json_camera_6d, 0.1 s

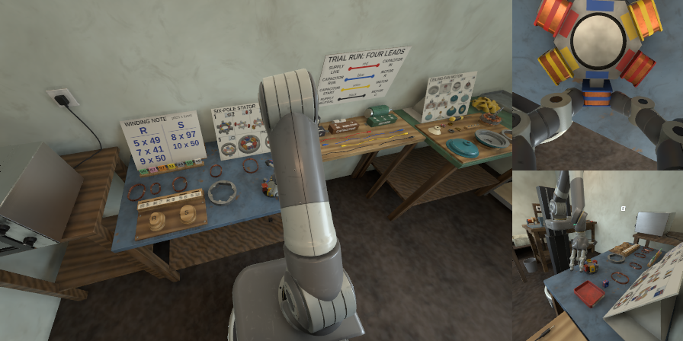R 125 94 975, 2 61 79, 70 -57 42, 23, tips 0 -26 175, 30 94 176, 0 21 177, -30 95 176. Base. Camera 870, 0 -64 -77
{"arm": {"position": [0.125, 0.094, 0.975], "rotation": [-0.714, -0.548, 0.436, 0.700, -0.574, 0.424], "gripper": 0.023, "thumb": [0.000, -0.026, 0.175], "index": [0.030, 0.094, 0.176], "middle": [0.000, 0.021, 0.177], "ring": [-0.030, 0.095, 0.176]}, "base": [0.000, 0.000, 0.000]}

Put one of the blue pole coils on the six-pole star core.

{"arm": {"position": [0.120, 0.090, 0.979], "rotation": [-0.714, -0.547, 0.436, 0.700, -0.575, 0.424], "gripper": 0.009, "thumb": [0.000, -0.003, 0.166], "index": [0.030, 0.094, 0.176], "middle": [0.000, -0.012, 0.162], "ring": [-0.030, 0.095, 0.176]}, "base": [0.000, 0.000, 0.000]}
